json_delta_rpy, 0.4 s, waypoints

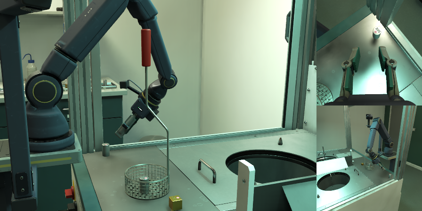R 343 177 100, -53 36 -77, 56 83 0, 38. Camera 107 -867 425, 31 92 -22, 95 -32 0

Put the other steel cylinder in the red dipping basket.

{"arm": {"position": {"x": -36.4, "y": 49.2, "z": -44.6}, "rotation": {"roll": -0.4, "pitch": -0.6, "yaw": -8.7}}}
